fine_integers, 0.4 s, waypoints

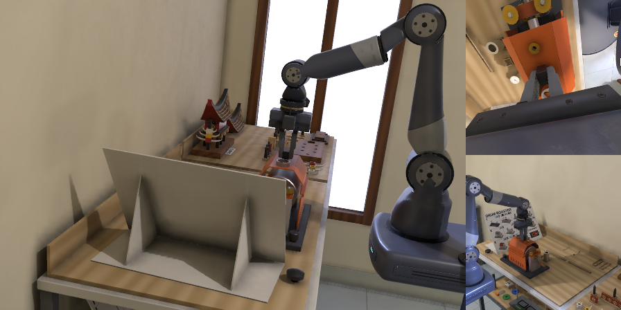R 433 -49 222, 0 0 -100, -100 3 0, 18. Base. Camera 350 1411 634, 15 -95 -28, -98 -18 9
43321,-4906,22182,-21801,22571,4,1759,0,0,0

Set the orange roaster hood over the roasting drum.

43253,-4826,21320,-21806,22571,18,864,-3,-13,0
